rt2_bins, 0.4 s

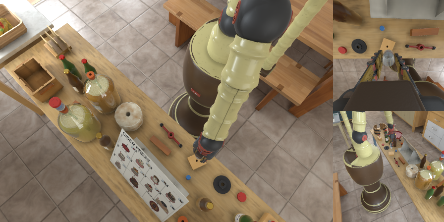R 437 223 194, 0 1 -100, 1 -100 -1, 37. Base. Camera 669 226 1191, -27 -25 -93, -68 74 0

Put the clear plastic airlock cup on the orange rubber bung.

0 130 88 184 128 128 128 254 128 128 128
